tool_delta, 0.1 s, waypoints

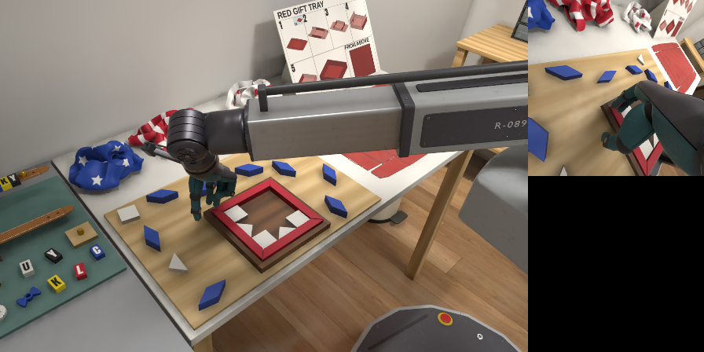R -96 621 639, -8 97 -22, 37 23 90, 50, tips 15 15 122, 23 80 123, 6 80 123, -9 32 78, -18 33 70. Base. Camera 1492, 3 64 77, 100 -4 0

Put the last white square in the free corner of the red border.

R600477512483491440501t500499500i500500500m500500500r500500499l500500501 B500500500
